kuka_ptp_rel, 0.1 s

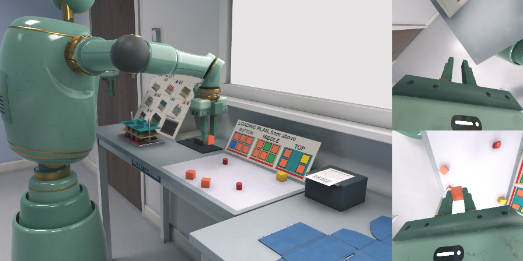R joints 69 98 -67 115 119 -96 -46, 363 -491 141, 0 0 -100, 100 7 0, 24. L joints 96 84 -88 121 121 -106 20, 403 401 156, 1 0 -100, -77 -64 -1, 20. Torso joints 253. Base. Camera -283 -1366 441, 55 80 -25, 83 -56 0

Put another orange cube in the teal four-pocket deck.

R: PTP_REL {A1 -0.33, A2 -2.60, A3 1.17, A4 2.80, A5 -0.52, A6 -2.20, A7 6.69}
R: GRIP(16.2)
